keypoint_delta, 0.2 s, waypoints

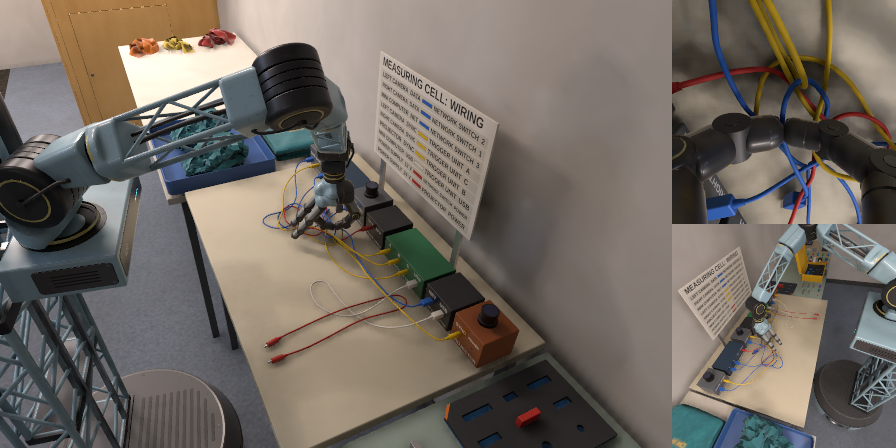R 4 881 1105, 1 100 0, -99 1 -10, 0, tips 0 -12 159, 30 118 163, 0 8 161, -30 119 162. Base. Camera 909, 1 62 79, 100 -1 0

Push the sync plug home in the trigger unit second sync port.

R500500500505500500496500499t500509494i500492506m500486491r500492506 B500500500
